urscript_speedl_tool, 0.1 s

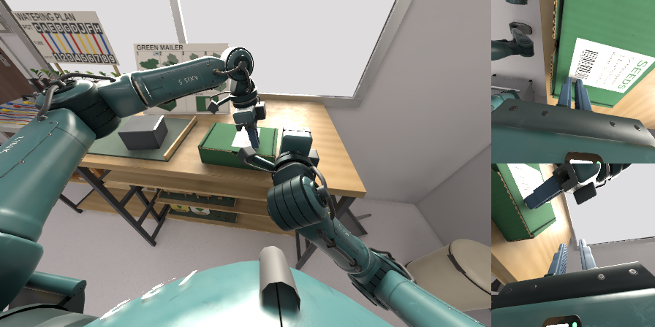R 105 218 328, 18 14 97, 2 -99 14, 24. L 29 287 401, 24 97 -4, 19 0 98, 8. Base. Head 8 43. Camera 369, 0 68 73, 100 0 0

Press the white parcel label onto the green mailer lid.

speedl(in_tool([0.000, 0.000, 0.000, 0.00, 0.00, 0.00]), a=5) # right
rq_move(200) # right
speedl(in_tool([0.001, 0.135, -0.012, 0.00, 0.00, 0.00]), a=5) # left
rq_move(234) # left
set_base([0.000, 0.000, 0.00])
set_head([0.00, 0.00])
